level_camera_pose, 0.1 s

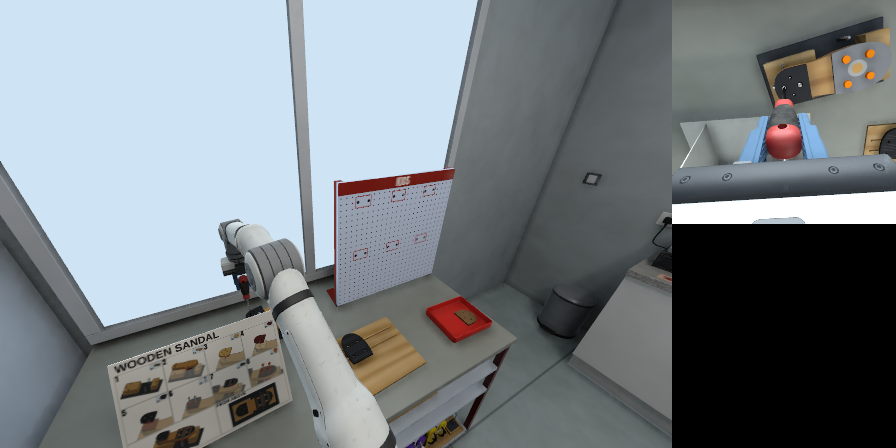R -339 564 657, -1 100 1, 89 1 45, 31. Base. Camera 843, 0 43 90, 100 0 0
R415641414499600501589501545031 B500500500

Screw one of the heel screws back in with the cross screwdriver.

R415642414500600501599501490022
